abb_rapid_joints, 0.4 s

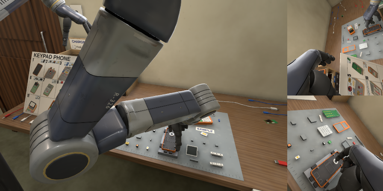R joints 64 -29 -21 112 23 -73 -74, 306 -223 877, -4 -1 -100, 92 40 -5, 54, tips 15 -1 124, 15 92 125, 6 43 74, -10 40 66, -21 39 59. L joints 62 61 -63 107 86 -90 -29, 429 196 1153, 0 0 -100, -42 91 0, 96, tips 15 12 123, 21 -106 124, 4 -106 125, -13 -107 122, -28 -104 102. Torso joints 730. Base. Camera -141 -245 1294, 83 25 -49, 29 -96 1
T_ROB_R: MoveAbsJ [63.7,-29.0,-21.2,111.9,23.1,-73.3,-74.0], vmax, fine, tool0;
T_ROB_R: g_MoveTo 53.7;
T_ROB_R: Set_thumb [15.1,-0.9,124.3];
T_ROB_R: Set_index [15.3,92.3,124.9];
T_ROB_R: Set_middle [6.4,43.3,73.9];
T_ROB_R: Set_ring [-10.0,39.9,66.0];
T_ROB_R: Set_little [-21.1,39.3,59.3];
T_ROB_L: MoveAbsJ [62.3,60.7,-62.6,106.6,85.6,-89.9,-29.3], vmax, fine, tool0;
T_ROB_L: g_MoveTo 96.0;
T_ROB_L: Set_thumb [15.0,12.0,123.1];
T_ROB_L: Set_index [21.1,-105.7,124.2];
T_ROB_L: Set_middle [4.0,-106.2,125.3];
T_ROB_L: Set_ring [-12.6,-106.9,121.6];
T_ROB_L: Set_little [-28.2,-104.4,102.2];
Set_torso [730.5];
Set_base [0.0,0.0,0.0];

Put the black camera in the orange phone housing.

T_ROB_R: MoveAbsJ [56.2,-26.9,-22.2,111.3,25.8,-84.0,-86.9], vmax, fine, tool0;
T_ROB_R: g_MoveTo 26.5;
T_ROB_R: Set_thumb [16.2,18.9,106.2];
T_ROB_R: Set_index [16.3,73.4,107.5];
T_ROB_R: Set_middle [6.4,43.3,74.0];
T_ROB_R: Set_ring [-10.1,39.9,65.5];
T_ROB_R: Set_little [-21.6,39.1,59.4];
Set_base [-0.2,-0.1,0.0];
